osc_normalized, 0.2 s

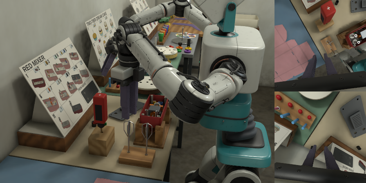R 614 -204 963, 39 19 -90, -43 90 0, 32. L 348 331 1048, 0 0 -100, -35 -94 0, 30. Base. Camera 114 1247 1549, 20 -89 -41, -97 -23 1

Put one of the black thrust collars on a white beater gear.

[0.308, 0.006, -0.085, 0.020, -0.065, 0.013, 0.44, 0.000, 0.000, 0.000, 0.000, 0.000, 0.000, 0.53, 0.000, 0.000, 0.000]
